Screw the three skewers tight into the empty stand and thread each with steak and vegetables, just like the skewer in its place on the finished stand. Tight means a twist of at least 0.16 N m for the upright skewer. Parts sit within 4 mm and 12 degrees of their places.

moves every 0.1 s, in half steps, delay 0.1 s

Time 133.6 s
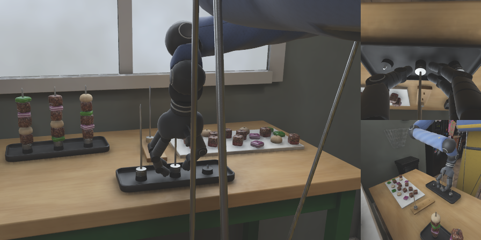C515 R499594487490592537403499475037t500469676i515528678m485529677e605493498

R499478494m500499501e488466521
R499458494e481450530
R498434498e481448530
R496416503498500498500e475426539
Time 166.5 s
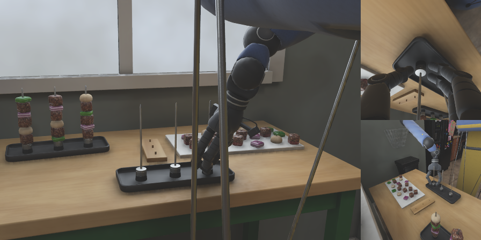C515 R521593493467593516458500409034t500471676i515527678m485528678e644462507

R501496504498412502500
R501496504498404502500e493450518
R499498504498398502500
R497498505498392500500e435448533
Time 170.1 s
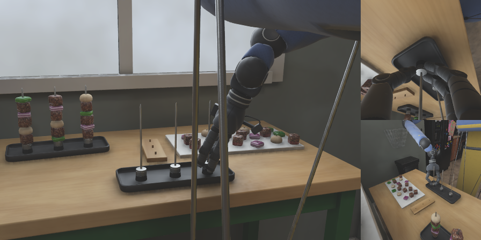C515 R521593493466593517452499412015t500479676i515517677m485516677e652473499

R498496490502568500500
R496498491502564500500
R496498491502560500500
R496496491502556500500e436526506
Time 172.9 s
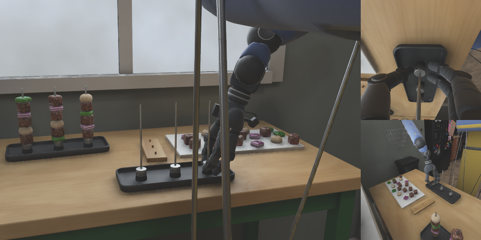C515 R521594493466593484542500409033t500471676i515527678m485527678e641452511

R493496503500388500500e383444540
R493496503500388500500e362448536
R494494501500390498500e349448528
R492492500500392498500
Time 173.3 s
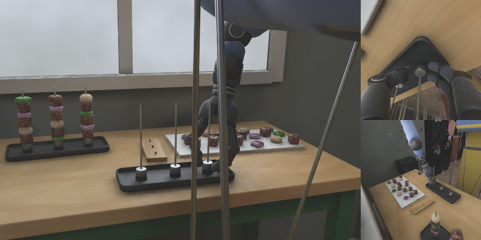C515 R521594493488592464595501470033t500471676i515527678m485527678e614441519

R491494498500396498500
R491496496500396498500
R493496495502396498500e324450484
R493496495502398498500t500501500i500498500m500499500
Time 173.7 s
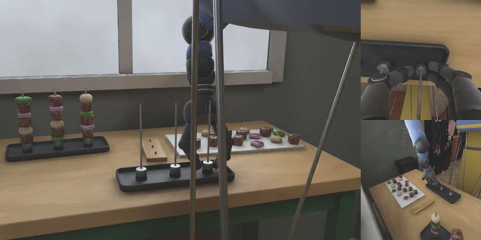C515 R521594493517592466589501546033t500471676i515527678m485527678e580430518

R493496497502414498500t500510500i500489500m500491500e379476474
R497496496502434498500t500503499i500497499m500498499e438510483
R499496496502460498500t500501500i500498500m500499500
Rt500499500i500496500m500496500e487512494
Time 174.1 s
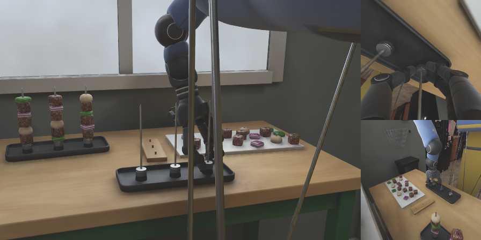C515 R521593493531592479556500583025t500475676i515522678m485524677e564428515

R498498498t500499501m500497501
Ri500495500m500496500
Rm500495500
Rt500508498i500494498m500495499
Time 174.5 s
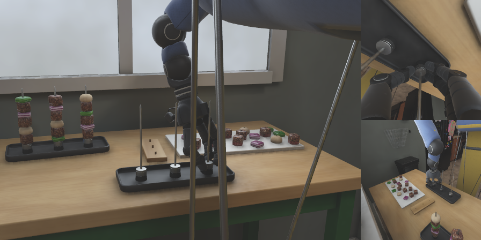C515 R520593494532592479555499583022t500474677i515518679m485520678e563429515

R499498496500506500500t500511496i500492497m500494498e511514502
R500498498500528500500t500511496i500491497m500495498e561548511
R502498500500554500500i500491497e611576516
R506498501500582502500t500510496i500490496m500492496
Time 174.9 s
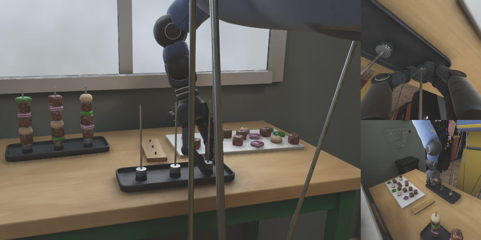C515 R520593493527592473572499570017t500478676i515517678m485518678e576437517

R506498501500602500500t500512495i500488495m500490496
R506498499498610500500t500514494i500487495m500490496
R506496497498612502500t500517493i500486495m500489496
R507496497500612502500t500518492i500485494m500488495
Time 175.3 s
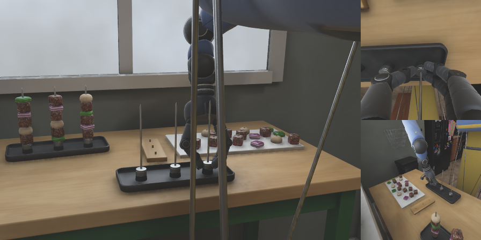C515 R521594494500593462600499497016t500478676i515516677m485516677e609449517

R507496495500612502500
R505496493500612502500e643548461
R504496491498612502500
R502496491501612504500
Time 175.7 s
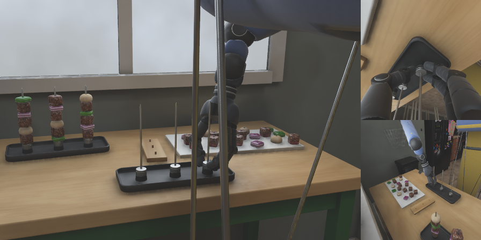C515 R521594493472593475564498423015t500478676i515516677m485516677e640459509

R502498489501610504500e593546452
R502496489500608502500e566542459
R498496490500602502500e540544466
R498498490502594502500e519544472
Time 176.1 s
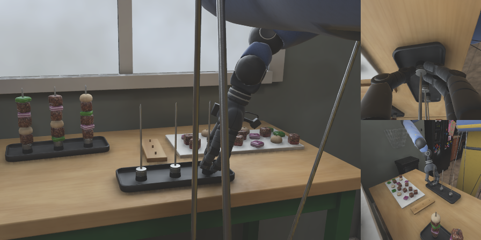C515 R521594493463593503489499401015t500478675i515516677m485517677e653469501

R498496490502586502500e500542480
R496496491502580502500e483540487
R497498493502572502500
R495496493502564500500
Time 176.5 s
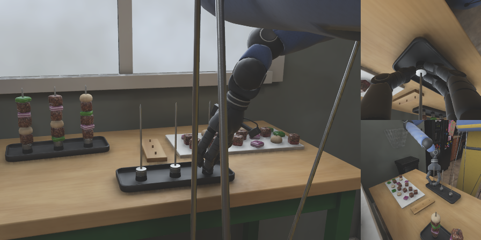C515 R521594493470593524434498425015t500479675i515517677m485517677e650478498

R495496493502562498500
R495496495502558498500e437534502
R495496495504552497500e430522509
R495496495504550497500
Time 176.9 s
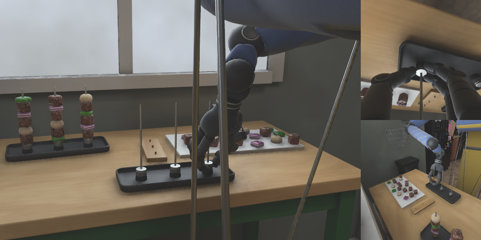C515 R521594492483593534409498459015t500479675i515516677m485517677e638485498

R495496495502550498500e423530502
R495496497502548498500t500511496i500490496m500491497e418520505
R495496497502544498500t500503499i500498499m500498499e415498516
R495496497501542496500t500499500i500501500m500501500e405462536
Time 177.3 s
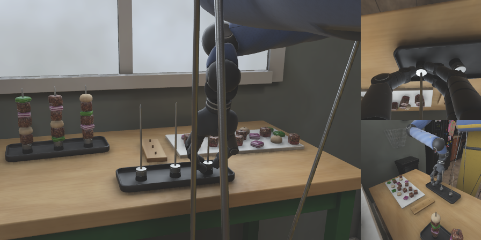C515 R521593492496593538400498494016t500478675i515517677m485518677e623489499

R497496496501528496500t500498500i500503500m500502500e425454536
R498498498501508496500t500497500i500504500m500503500
R500498498500484498500t500495500i500507500m500506500
R502498498500462498500t500494500i500509500m500507500
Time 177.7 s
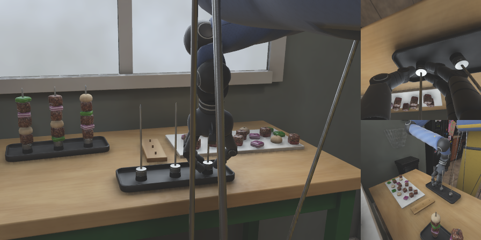C515 R520593492500592538400499501024t500474676i515521677m485522677e615483503

R504498497500450500500t500495501e574476504
R504498497500446500500t500499501i500504501m500503501
R502496498500444502500
R499496496498442502500
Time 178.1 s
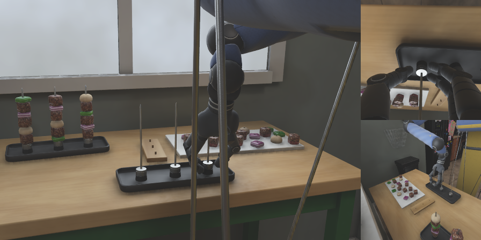C515 R521594492486592536407501463034t500471677i515528678m485527678e629478504

R500496500498440502500e578452504
R500496500498436502500
R502496500498434502500
R502496502498432502500e557456501
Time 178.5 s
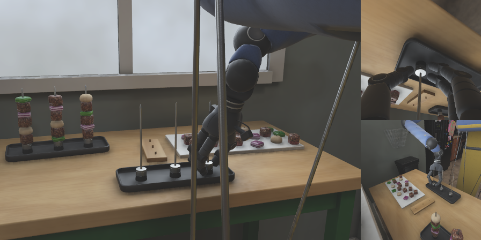C515 R521594493472593525433501425033t500471677i515528678m485527678e642469505

R502496502498426502500
R500496502498420502500e532454506
R500496502498412502500
R499494504498404502500e495452517
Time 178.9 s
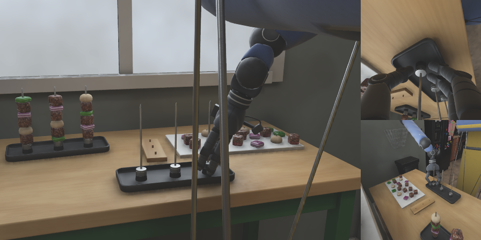C515 R521594493463593505487500401033t500471677i515528678m485527678e647459507

R499496504498398502500
R497496505498392500500e439448534
R494496503498388500500
R493496503500386500500e381448539
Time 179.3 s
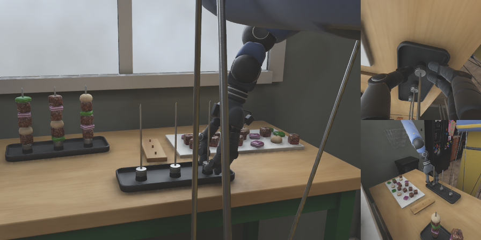C515 R521594493470592477561500421033t500471677i515528678m485527678e635449514

R492496501500388498500e360448534
R492494500500394498500e348450526
R491494498500396498500e344450517
R493494497500396498500e334450507
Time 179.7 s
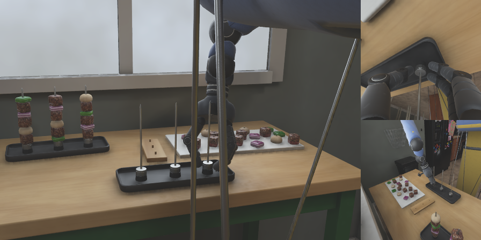C515 R521594493496593463599500490033t500471677i515528678m485527678e605438519

R493496495500398498500
R491494496500398498500
R493498493500398498500t500502500i500498500m500498500
R495496495502412498500t500510500i500489500m500495500e379478474
